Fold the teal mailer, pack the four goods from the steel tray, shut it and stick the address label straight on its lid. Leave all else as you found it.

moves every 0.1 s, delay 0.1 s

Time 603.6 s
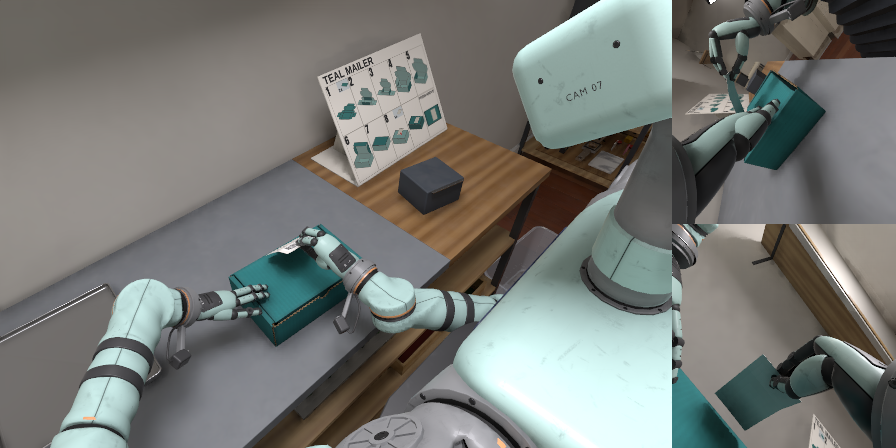C543 R484642387438542566462410522000t514535604i517543605m505541605e592662363 L449668362500598519426512434023t547413562i522380582m504373588e443615271

R501502500 L499488501m500498498
R501503499 L499489502i500500499
R502503499t501524487m499490494 L498490504499499500500i500501500m500498498
R502503500 L497490506
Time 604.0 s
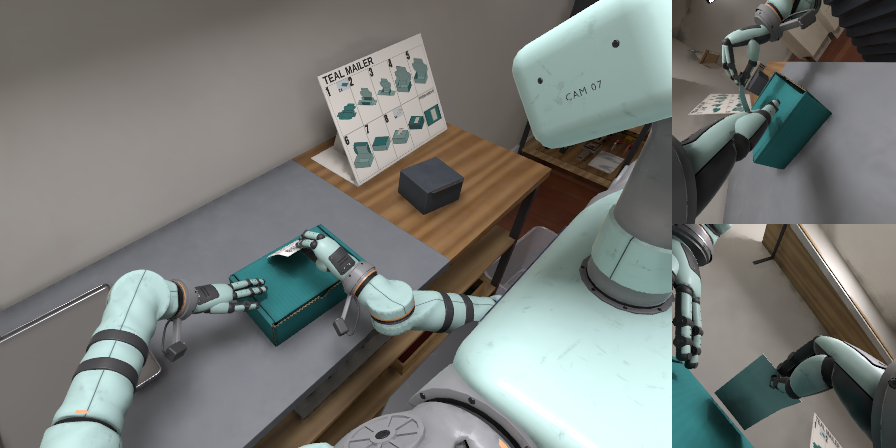C543 R484643387438542566462410522000t514535604i517543605m506541605e593662363 L448664362500598518426512434024t547413562i522380582m504372587e442612272

R501504500 L497489507499499499500i500501500
R501504500m501495498 L497489509i500501500
R502503499 L497489511500498500500i500497497
R503503499 L498490511499498500500
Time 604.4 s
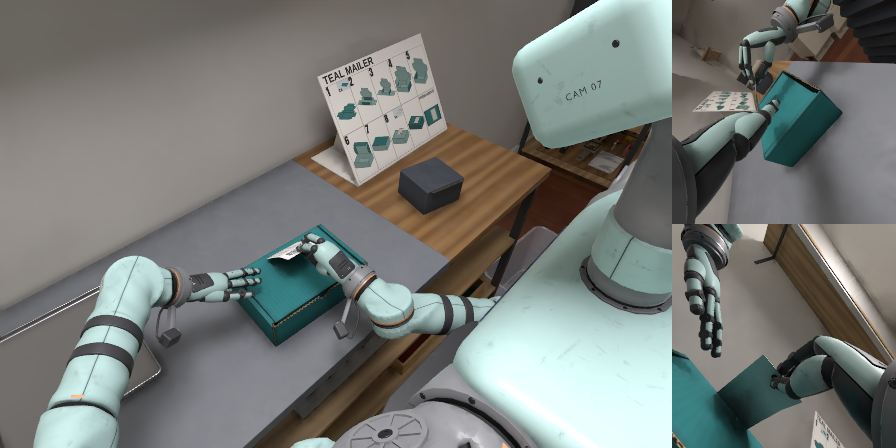C543 R484646387438542566462410522000t514535604i517543605m503541605e593662363 L446660366501599517427512433023t547413562i522383586m504371586e442610276

R503504498t501523488m500492496 L498491511499498499500
R504504497m500491495 L498492512i500500499e500494513
R504503497 L499494511500499500500i500500499
R504503497i498484492m502496498 L501496510499499500500
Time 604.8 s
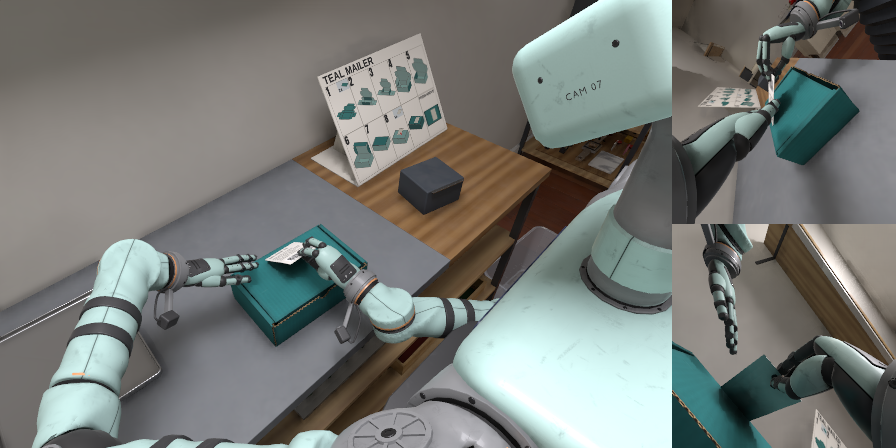C543 R485648386438542566462410522000t514535604i517543605m502541605e595662362 L445656371501599516429512431024t547413562i522381584m504371586e442608281

R503503497 L503497510i500501500
R502503498 L504497511500499499500i501497496
R502503498t500523488i497487494m501491495 L504497511500499499500
R503503498 L505498510499499500500
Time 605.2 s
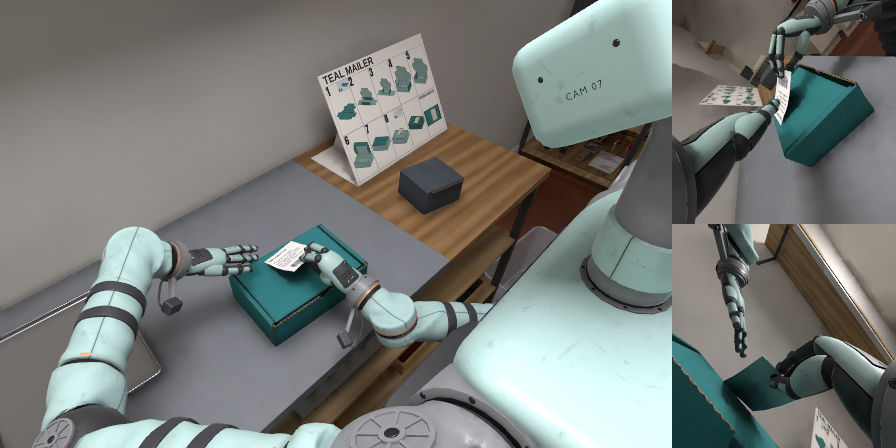C543 R485650385438542566462410522000t514536604i520542605m503543606e596662361 L445656376503599515430512430023t547413562i522383586m504371586e442608286

R503503499i496489495 L506498510499499500500
R503503499i495491496m502492496 L506497510
R503503499i496488494 L508497510500499500500i500501500
R502503499t503522489i499481490 L507498509
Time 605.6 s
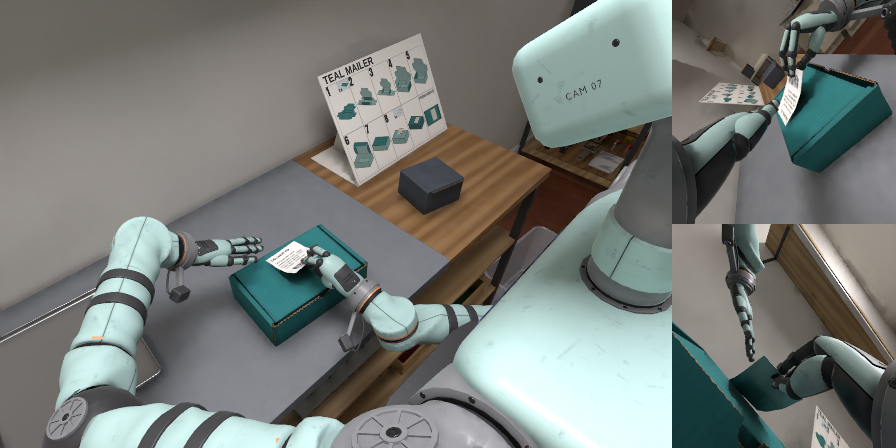C543 R486652384438542566462410522000t512536603i516544605m502543606e597663361 L448655380503599514431512429024t547413562i522382584m504371586e443608290

R502502498 L507498508500499500500i500497497
R502502498 L508498507
Ri498483492m502491495 L505498504500500500500
R502499499i498485492 Li500500499
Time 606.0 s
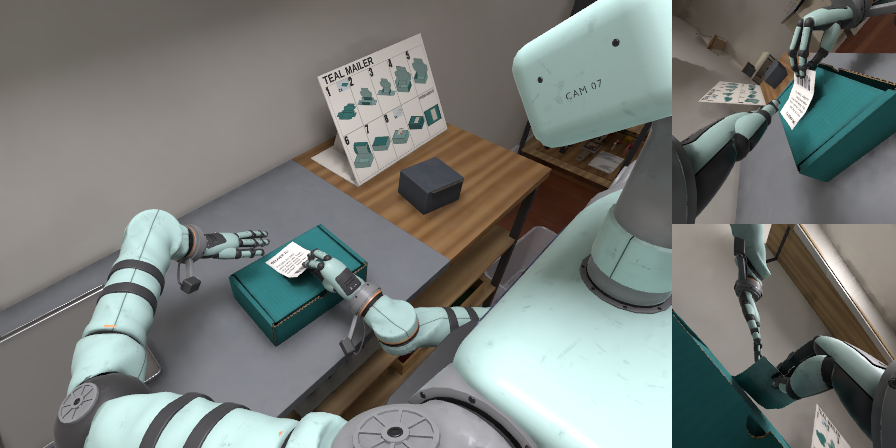C543 R486653384438542566462410522000t512536603i518543605m502543606e597663361 L450655384503599513432512428024t547413562i522381583m504371586e444608293

Li500500499
Ri497485493m502489494
Li500501500
R500498499500501500500m501488493 Li500497496
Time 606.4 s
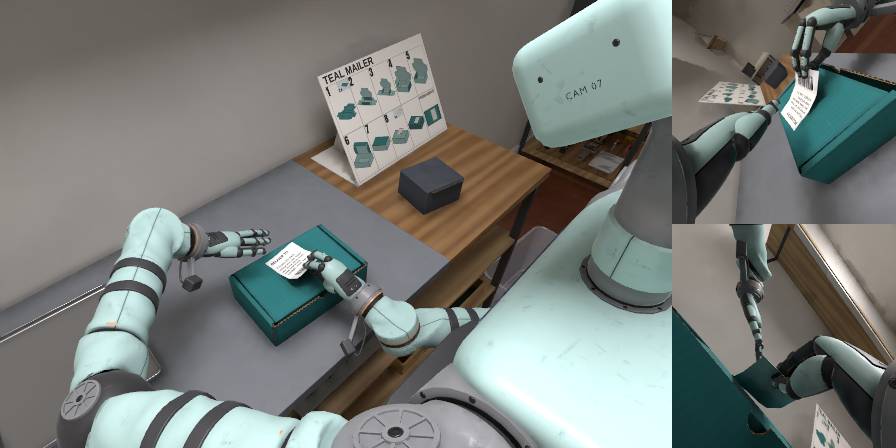C543 R487653384438542566462410522000t513536603i519543605m505543606e597663361 L450655384503599513432512428023t547413562i522382585m504371586e444608293

R499497498500502501500t501521489i497487493m499486491
R499496497499502501500
R500496497499502501500t502522489i497486493m501490494
R500497498499503502500i499481491 Li500501500
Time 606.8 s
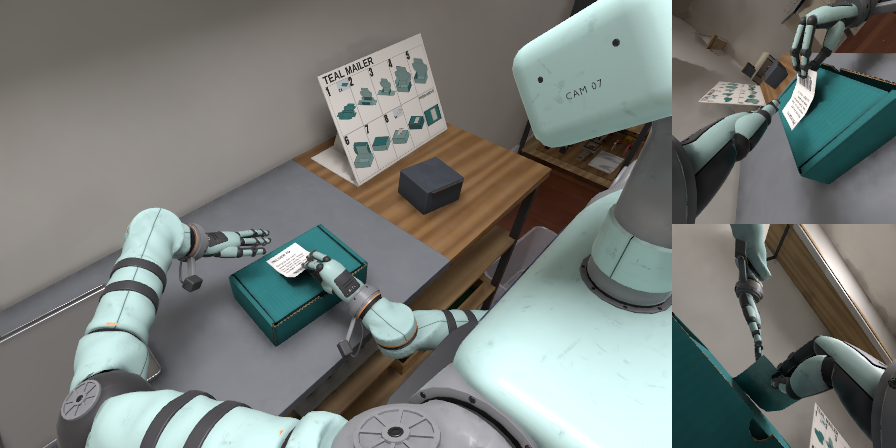C543 R486652383439542567463410523000t512536603i516544605m503542605e595663358 L450655384503599513432512428024t547413562i522382584m504371586e444608293

R500498499499503502500 Li500498497
R501498499499502501500t502521490i498483492m503494497
R501498499499502502500 Li501496495
R501498500499502502500i498483491m502492495
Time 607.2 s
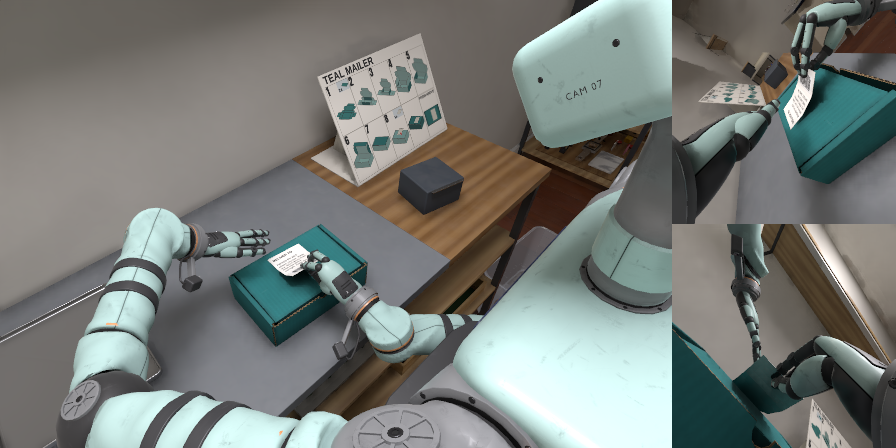C543 R486652383441542569467409526000t512536603i517543606m503542606e594663356 L450655384503599513432512428023t547413562i522382585m504371586e444608293

R501498500498501502500i499482491m501489494
R502499500498500503500 Li500501500
R503499501498500503500i498483491m502491495 Li500498497
R502499501499501502500m503493496
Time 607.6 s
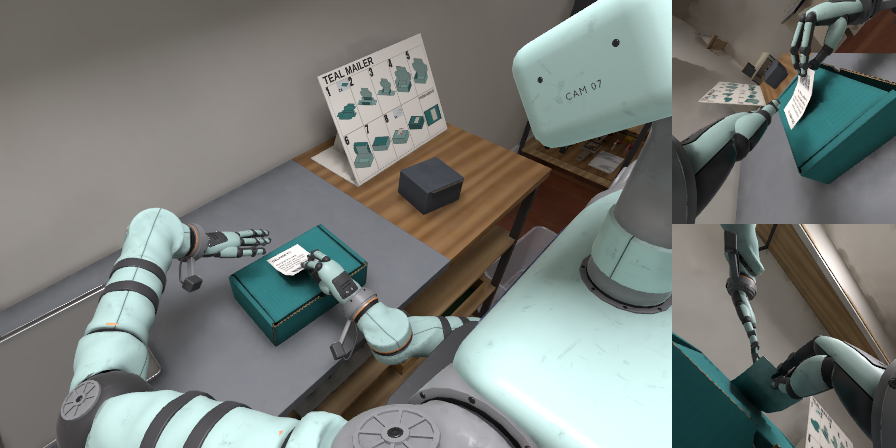C543 R486652383440541568470409529000t512536604i517543605m501542606e594663355 L450655384503599513432512428023t547413562i522383586m504371586e444608293

R502499501499501502500
Rt502522489i498485492m501488493
hold
hold
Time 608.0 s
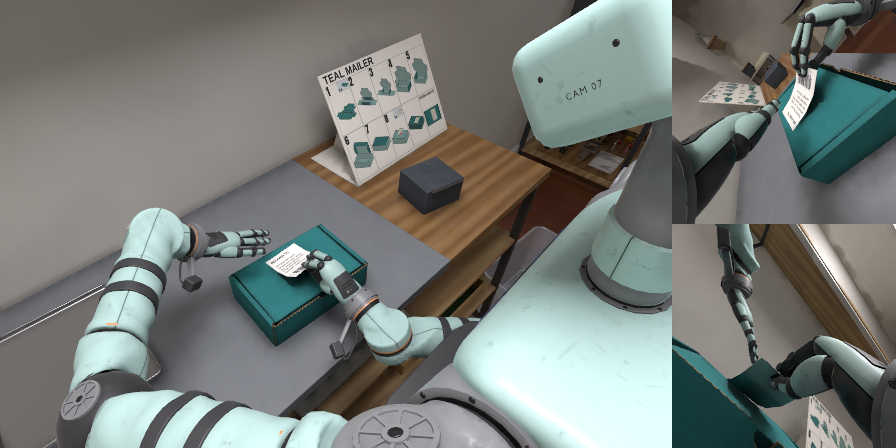C543 R486652383440541568473409530000t512536604i518542605m503543606e594663355 L450655384503599513432512428023t547413562i522382585m504371586e444608293

R501499500i498483491m502491494
hold
R501500501
Ri498485493m500486492
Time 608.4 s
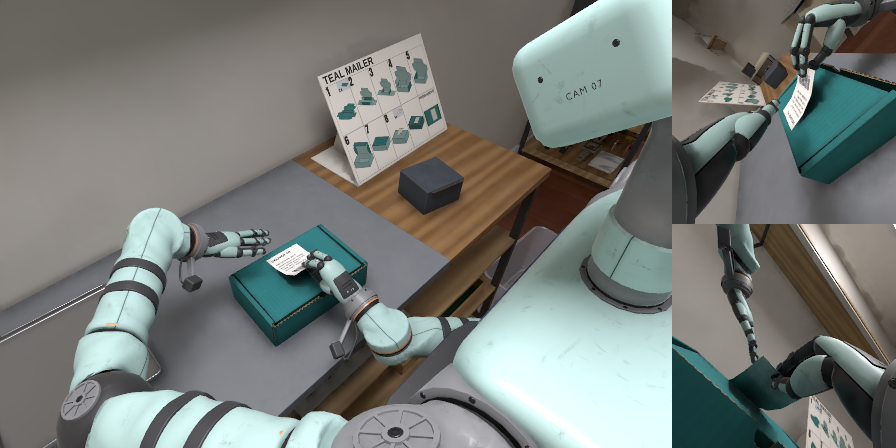C543 R486652383440541568473409530000t513536604i519542605m506543606e594663355 L450655384503599513432512428023t547413562i522382585m504371586e444608293

R500500501499500501500i497486493m499485491
R500500501
R501500500i498483491m501490494
R501500500i497485492m501491495
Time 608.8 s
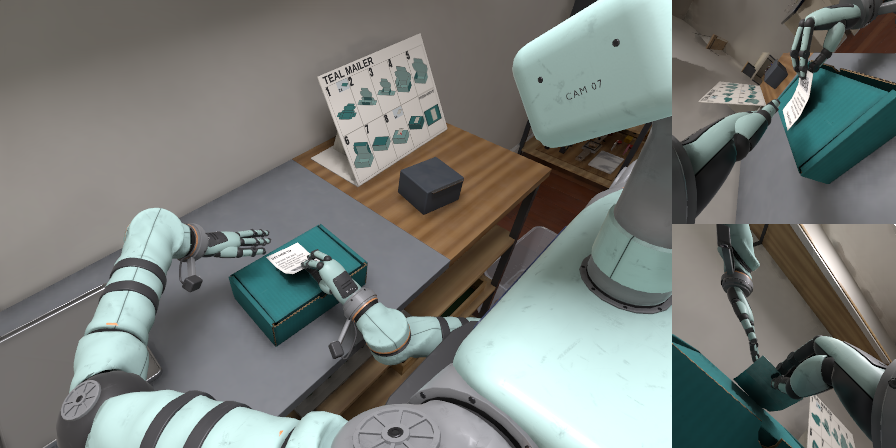C543 R486653384439541568473409531000t513535604i519543605m503542605e593663355 L450655384503599513432512428023t547413562i522382585m504371586e444608293

R501500500
R501500500
R501500500499500501500i497484492m503493496
hold
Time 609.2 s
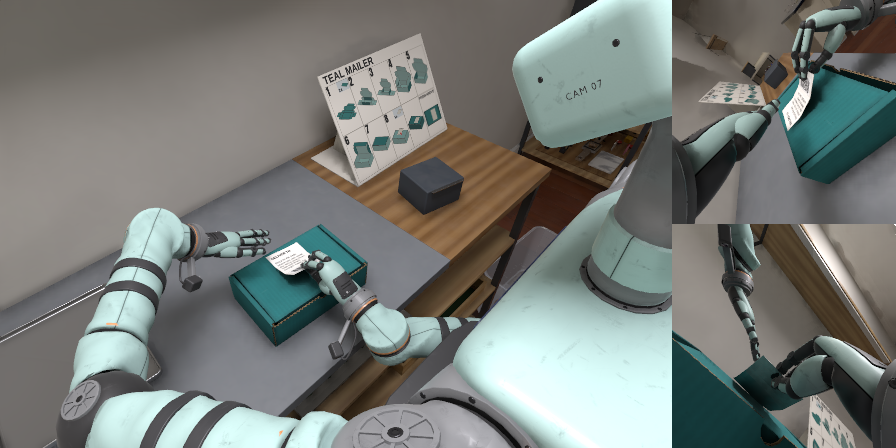C543 R486654384439541568473409531000t512536604i519543605m501542605e593663355 L450655384503599513432512428023t547413562i522382585m504371586e444608293

R501499500m502491495
Rm501488493
hold
Rm502490494
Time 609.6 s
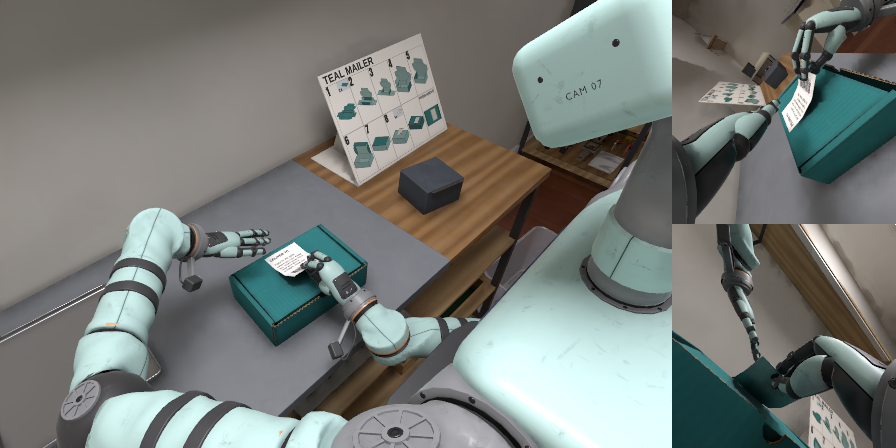C543 R486654384439541568474409532000t512536604i519543605m502543606e593663355 L450655384503599513432512428023t547413562i522382585m504371586e444608293

hold
L502499500
L503499501500502501500
R501499499500501500500 L503499502
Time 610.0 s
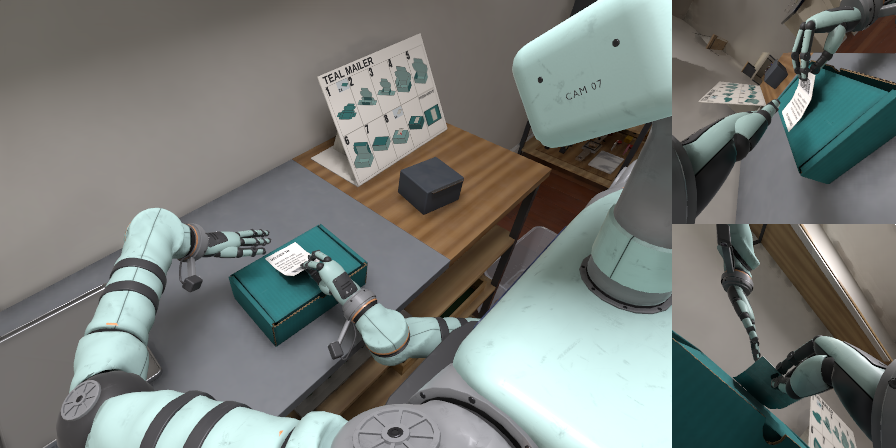C543 R486654384439541568474409532000t512536604i519543605m501542606e593663355 L450656384503599513431512428023t547413562i522382585m504371586e445608293

L503499502500502501500
R501499499 L503500500501503502500
R501499498 L503500500501503502500
R501498498500501500500 L503501501500503502500
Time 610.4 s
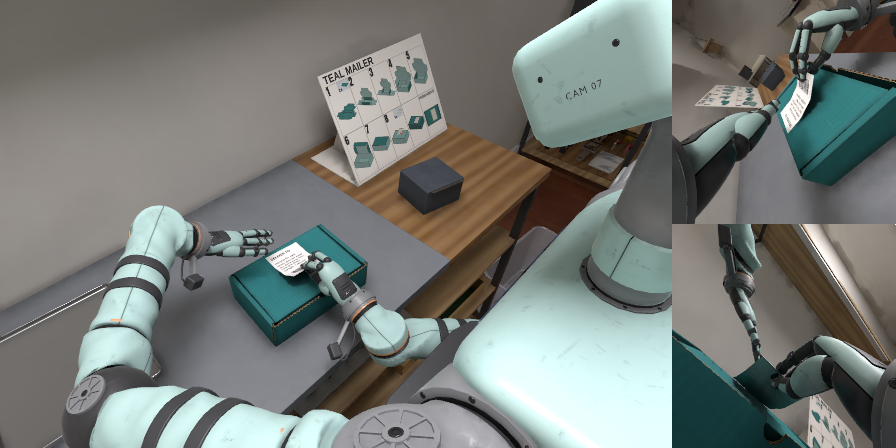C543 R486654384440541568474409532000t512536604i519543605m501542606e593663354 L451656385501599514428511431023t547413562i522382585m504371586e445608294

L503501501500503502500
L504502501501503502500
Rt503521490 L504502502501503502500
L503502501501504502500
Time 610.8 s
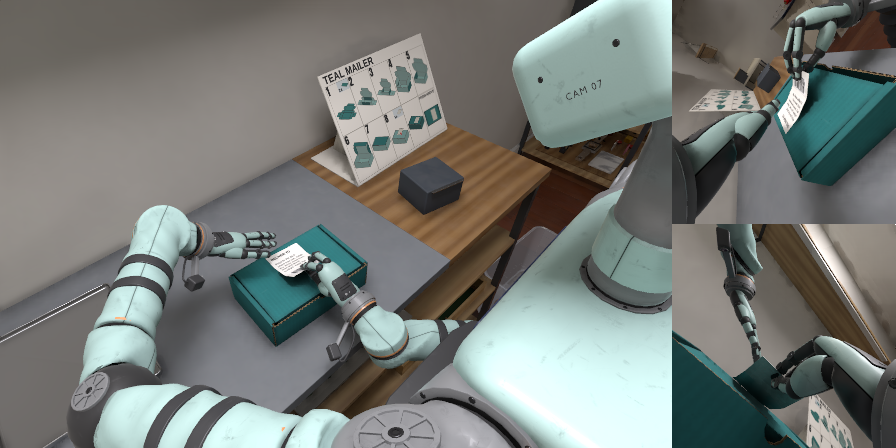C543 R486654383440541569474409533000t512536604i519543605m501542606e593663354 L452657386499599515425509435023t547413562i522382585m504371586e446609296

L503502501501504502500
L503503501500503502500
L503503501500503502500
L504503501501503502500
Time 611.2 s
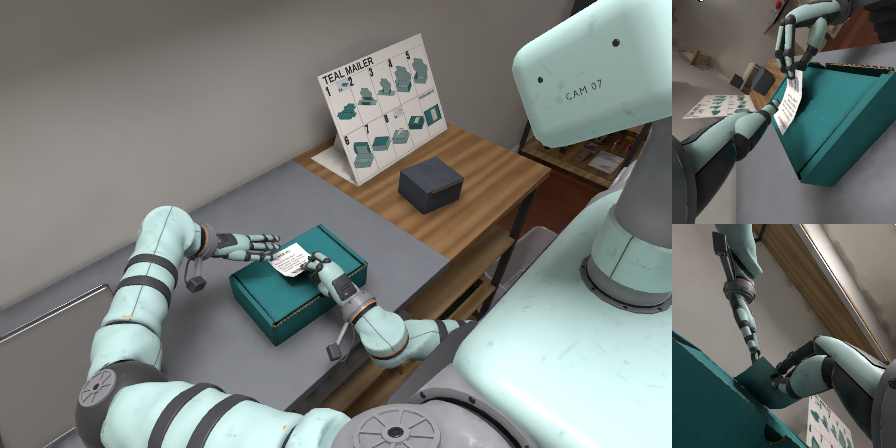C543 R486654383440541569474409533000t512535604i519543605m501542605e593663354 L453659386497599515421507439023t547413562i522382585m504371586e447610297

L503504500501503502500
L502504500500504502500
L502503500500503502500
L503503500501502501500
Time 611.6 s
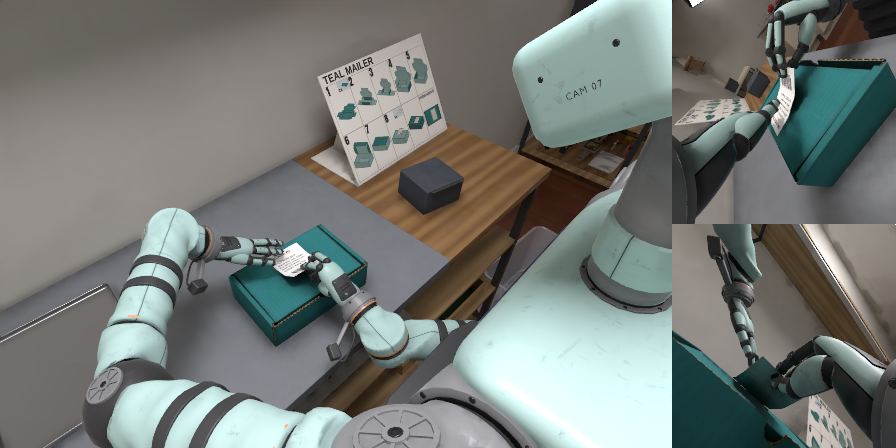C543 R486654383440541569474409533000t512535604i519543605m501542605e593663354 L453661387495599516418506443023t547413562i522382585m504371586e448611298

L503504500
L502505500500501501500
Ri497483492m503489494 L502506499
L502505499
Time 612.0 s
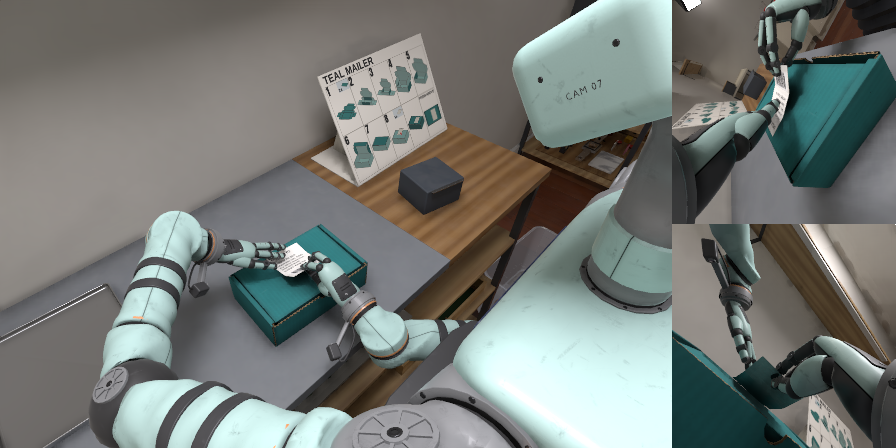C543 R486654383440541569474409533000t512535604i519543605m501542605e593663354 L454664387495598517417505445023t547413562i522382585m504371586e448612299

L502504499
Ri498483491m502488493 L502502499
hold
Li501497496
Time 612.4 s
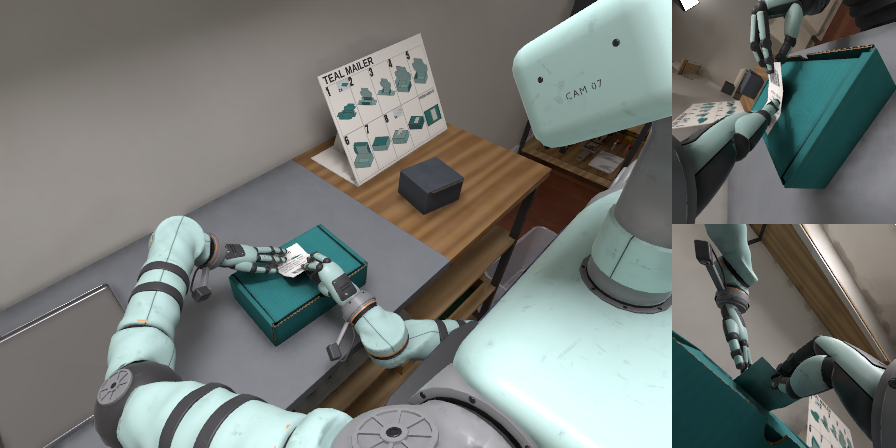C543 R486654383440541569474409533000t512535604i518542605m503542606e593663354 L454666387495598517417505445024t547413562i522382584m504371586e449613299

hold
Li501497496
Li501498496
R502499500500499501500 Li501498496
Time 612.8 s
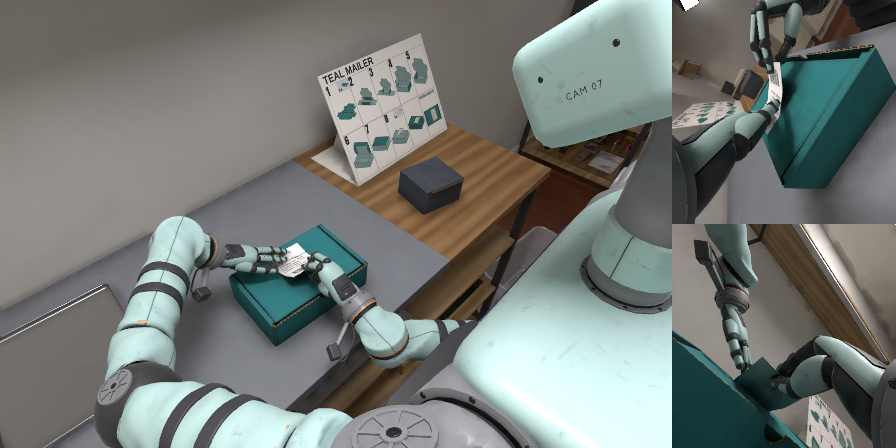C543 R486654383440541569474409532000t512535604i517542605m502542606e593663354 L454666387495598517417505445024t547413562i522381583m504371586e449613299

Li501498495
R502499500500499500500
R502499501500499500500 Li500499498
R502498501500499501500 Li499500501
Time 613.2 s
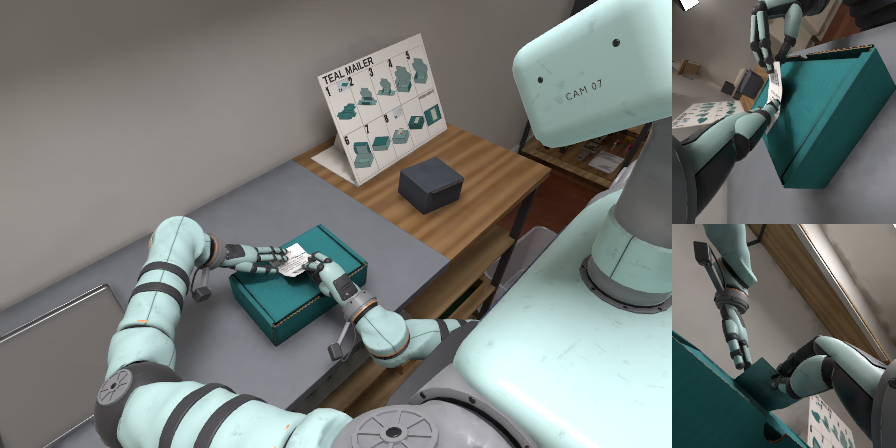C543 R486654383439541568474409532000t512535604i517542605m502542606e594663355 L454666387495598517417505445025t547413562i523379580m504371586e449613299

R502498501499499501500 Li499502503
R502499500499499500500 Li500501502
R502499500500499500500 Lm500500499
hold
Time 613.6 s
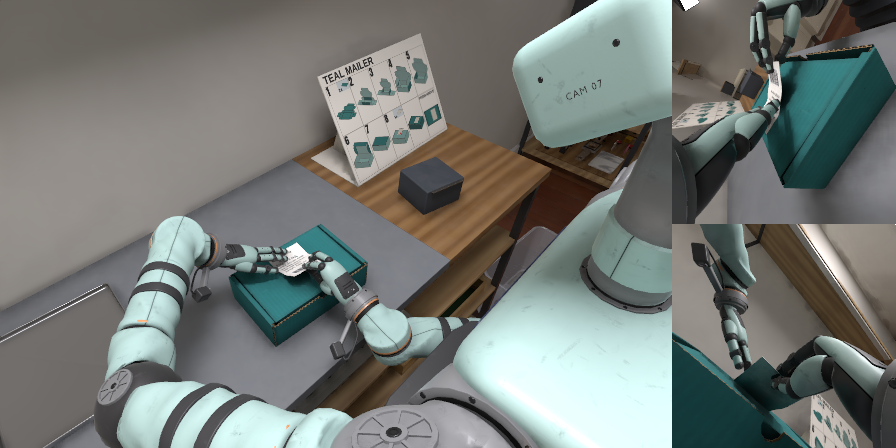C543 R486654384438542566474409533000t512535604i517542605m502542606e594663355 L454666387495598517417505445025t547413562i523380581m504371586e449613299

Lm499500500
Lm500500501
Lm500500501
hold
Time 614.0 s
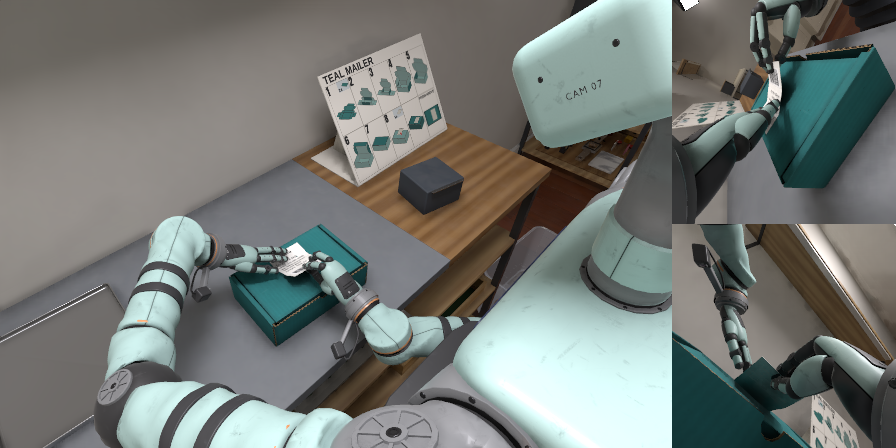C543 R486654384438541566474409532000t512535604i517542605m502542606e594663355 L454666387495598517417505445025t547413562i523379581m504371585e449613299

R501499500500499500500 Lm500500499
R501499501 L501500499m500499499
Lm500500499
R501499501 L501500500i500499499
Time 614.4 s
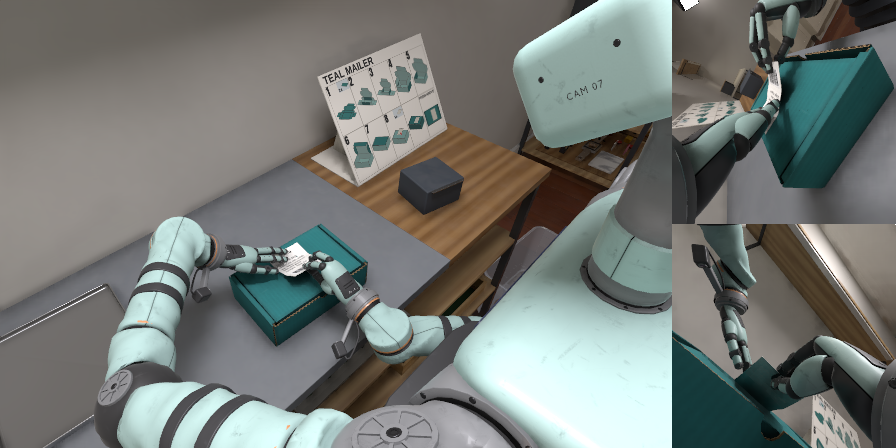C543 R486654384437541566474409532000t512535604i517542605m502542606e595663356 L454666386495598517417505445026t547413562i523379581m503370585e449614299

R501499502500499500500 L501501500m500501501
L501502499i500499499
hold
L501501499i500501501m501502503
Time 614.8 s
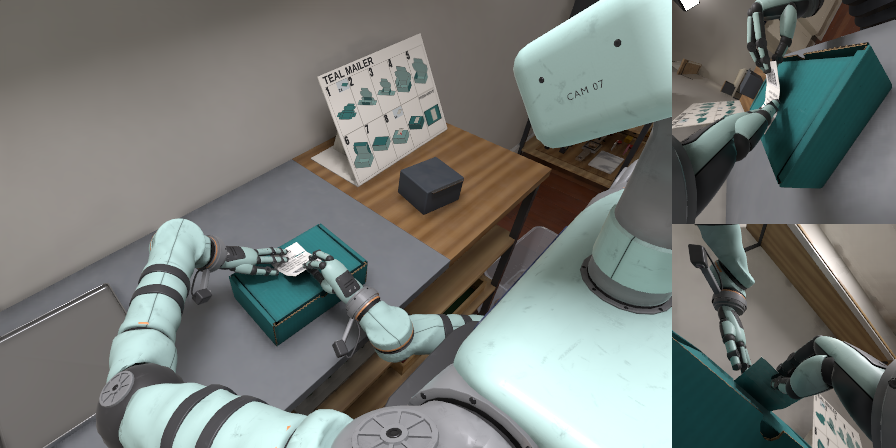C543 R486654384437541565473409532000t512535604i517542605m502542606e595663357 L454667386495598517417505445027t547413562i522378580m503369584e449614298

L500502500
L500502500i500501501
L501502499m502502502
Li500502502
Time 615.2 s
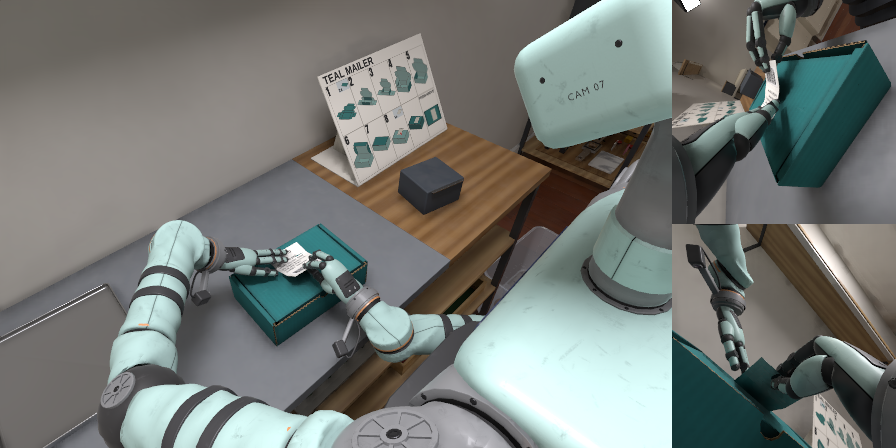C543 R486654384437541565473409532000t512535604i517542605m502542606e595663357 L454668386495598518417506445027t547413562i522377579m503369583e449615298

Li500503503m502503503
L501501500499500501500i500504504m502505505
Lm502505506
L501501499m502504505
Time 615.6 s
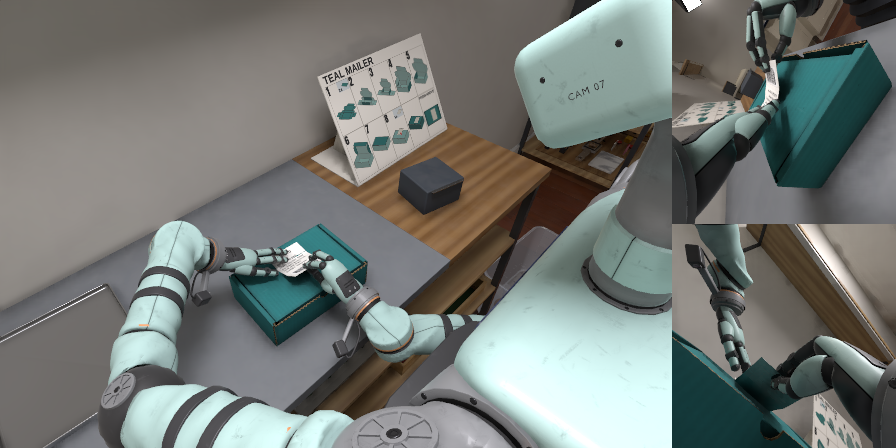C543 R486654384437541565473409532000t512535604i517542605m502542606e595663357 L454668386496598518417506445026t547413562i522378579m503369583e449615299

Lm502504505
Lm502505506
Li501503503m502506507
Rt502516493i499487493m502491494
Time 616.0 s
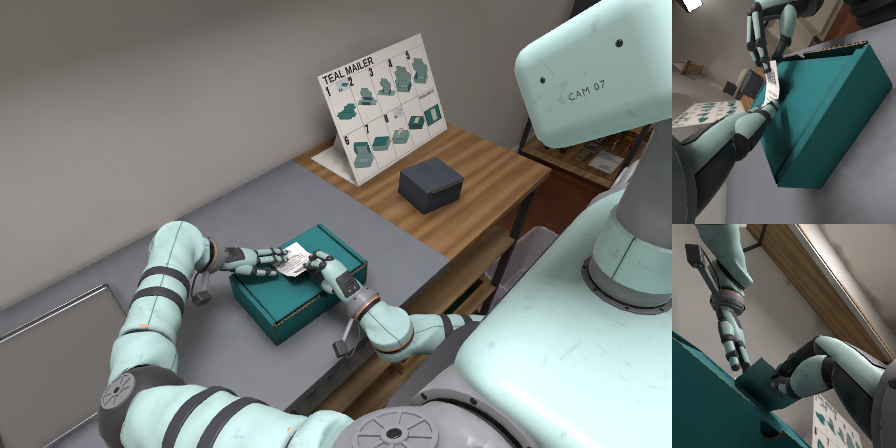C543 R486654384437541565473409532000t512535604i517542605m502542606e595663357 L454668386496598518417507445026t547413562i522379580m503370584e449615298

Rt500506498i500495498m501497498 L500503499m502507507
Rt500499500i500501500m500501500 L500504499
Rt500499500i500501500 L500504498i500502503
Rt500498500i500502500m499502500 L500505498
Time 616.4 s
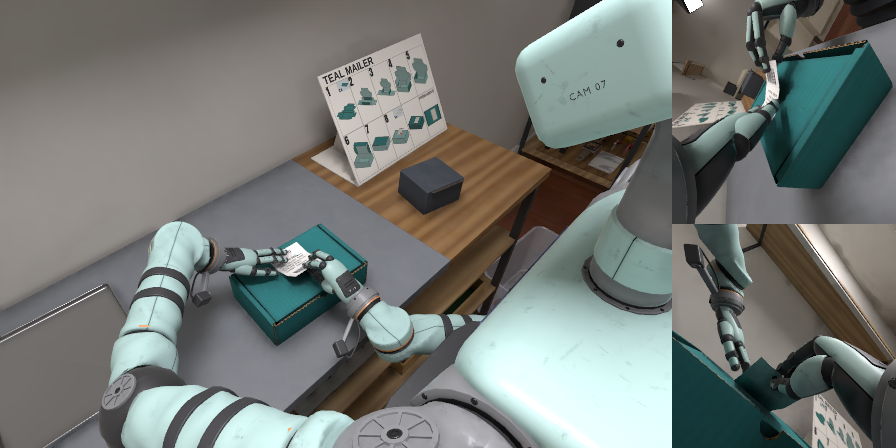C543 R486654384437541565473409532000t513533604i518544605m502543606e595663357 L454668386496598518417507445026t547413562i522378579m503370583e449615298

R501498500498500499500t500498500i500502500m500502500
R501497499497500498500t500494500i500506500m500507500 Li501504505
R501497499496500497500t500489500i500509500m500510500 Li501505506
R502497499495500496500t500488500m501508500 Li501506507
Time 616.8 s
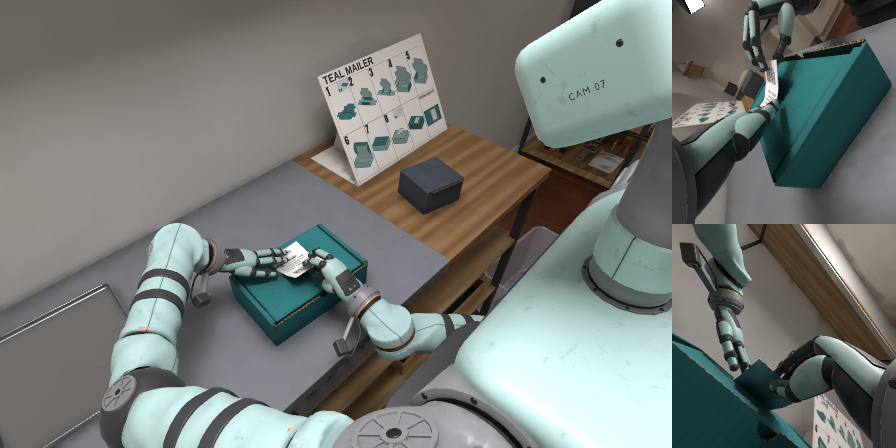C543 R487654384438546564471411535009t513528604i518549605m502550606e595663355 L454668386497598518417508445027t547413562i522378579m503369583e449615298

R501497499495500496500t500490500i500505500 Lm503508509
R501497498495500496500 Li500506507
R501498498495500495500
R502498498495500495500e497500496 Li500506507m502509510
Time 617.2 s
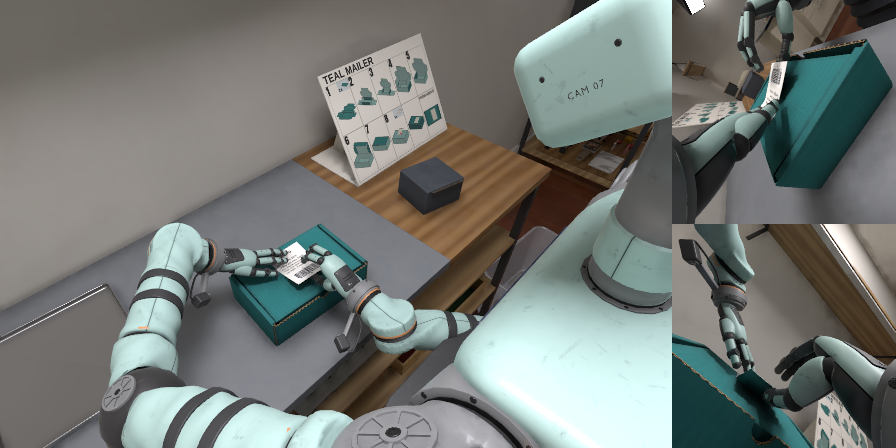C543 R487654384441555560465416542023t513518604i518554605m503554606e594663352 L454668386497598519417508445026t547413562i523378580m504370584e449615298

R502497498494500495500t500501499
R502497499494500495500e496500499 Li500505506m502510510
R502497499494500495500t499502500e495500502 Lm502510510
R501498498494500495500t499502500e494499502 Li500506506m501510510
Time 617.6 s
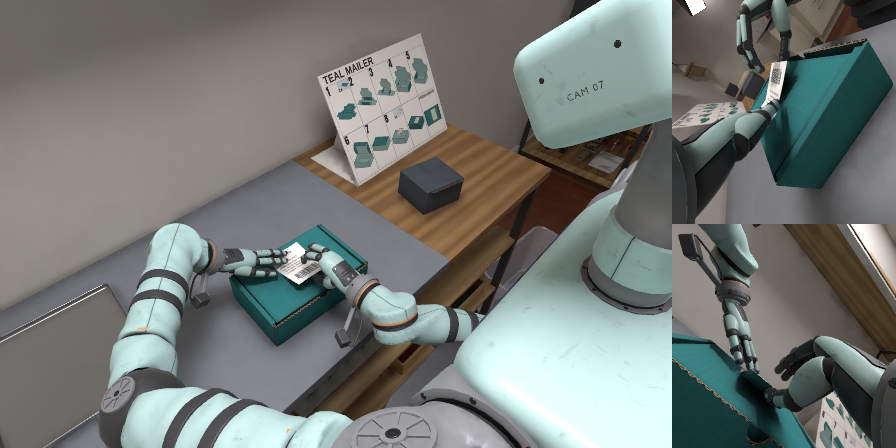C543 R487654384446564555459423549021t513520604i518554605m503554606e593663352 L454668386498598519417509445026t547413562i523379581m504370584e449615298

R501497498494500495500t499502500e494499501
R501497499493500494500t500503500e493499501 Lm501510510
R500499500493500494500t500503500 Lm501510510
R500499500494500495500e493499501 Li500506505
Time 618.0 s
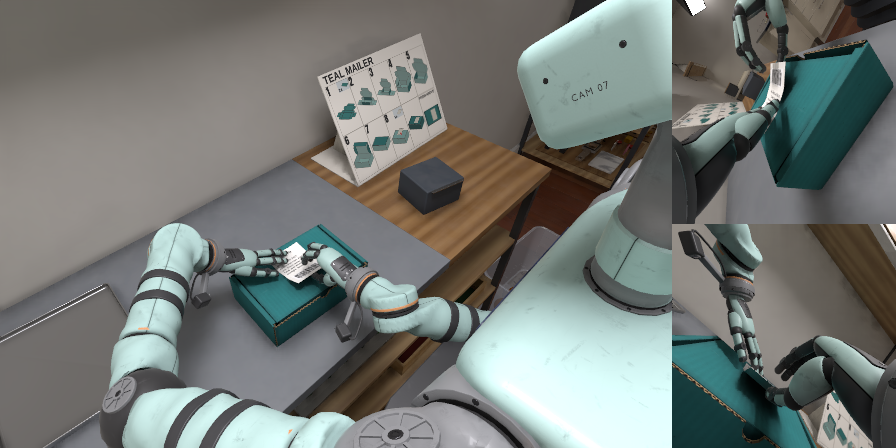C543 R487654383452573548453432556018t512523604i518554605m503554606e590663352 L454668386497598519417508445025t547413562i523380581m504371585e449615298

R501499500494500495500e493499504
R501499500495500495500
R500499500495501495500e492499501 Li500507507m501510511
R500499500495500495500 Li500506506m501511511
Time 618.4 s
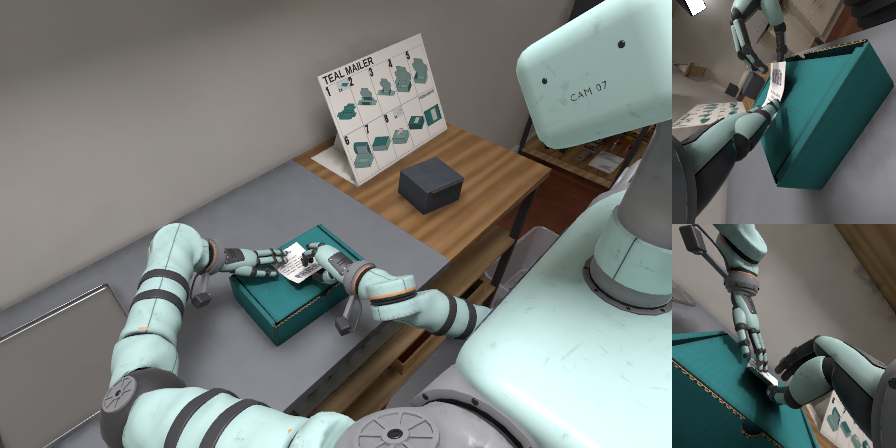C543 R487654383458580542448440561017t512524604i518554605m503554606e587662353 L454668386497598519417509445025t547413562i523380581m504370585e449615298

R500499500495500496500e494499503 Lm501510510
R501499500495500496500e494499504 Li500506506m501513512
R501499500496500496500e494499504 Lm501511510
R500499500496500497500
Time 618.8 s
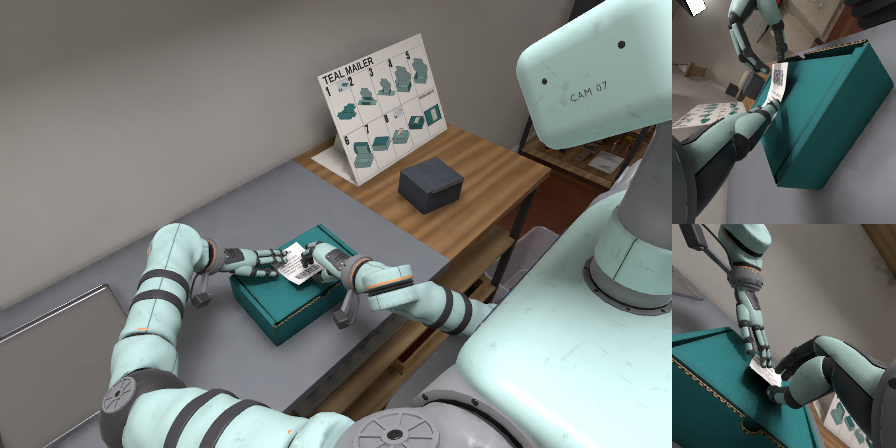C543 R488655383463585536444448565017t512524604i518554605m503554606e585662354 L455668386498598519417509445024t547413562i522381582m504371586e449616298

Li500506507
hold
Li500506506
R501499500 Li500505505
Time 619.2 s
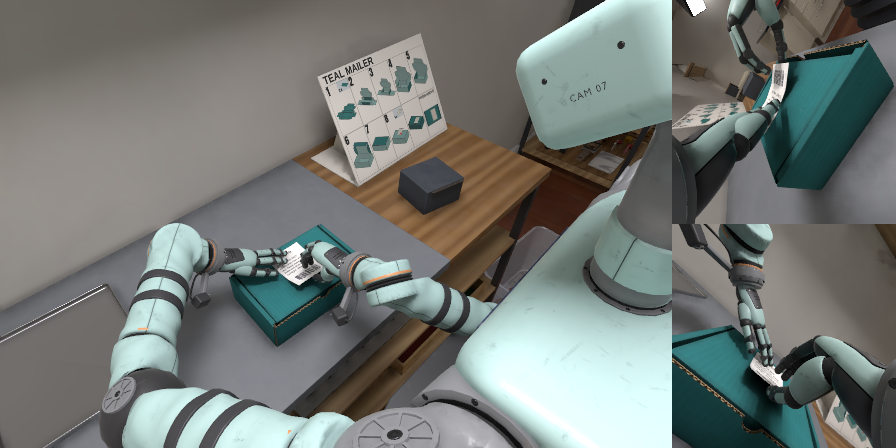C543 R488655383464587534444450566017t512524604i518554605m503554606e584662354 L454668386498598519417509445024t547413562i522380582m504371586e449616298

Re500500504 Li500504505
R502498499
R503498497e501500505 Li500504505m501510510
R503498496e501499507
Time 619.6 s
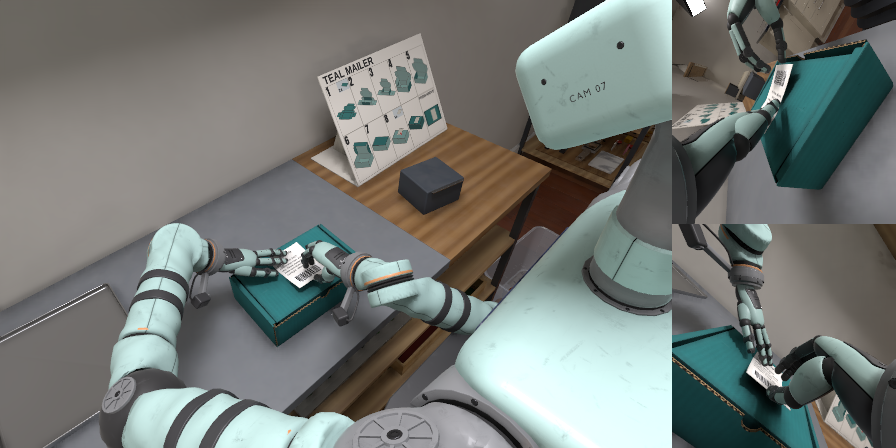C543 R488654382464587534444450566017t512524604i518554605m503554606e584662355 L454668386498598519417509445025t547413562i522380582m504371585e449616298

R503498497 Li500505505
R503498497e501500502 Li500504504
R504499497
R504498497 Li500504503
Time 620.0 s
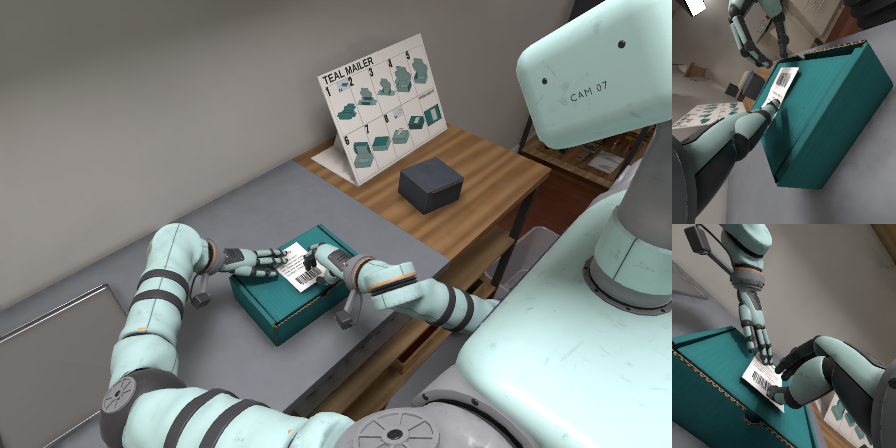C543 R490654380464587534444450566017t512524604i518554605m503554606e585662356 L454668386498598519417509445025t547413562i522380582m504371585e449616298

R503497497
R505495500500499499500
R507493503501497499500
R508491505501496499500e505500513
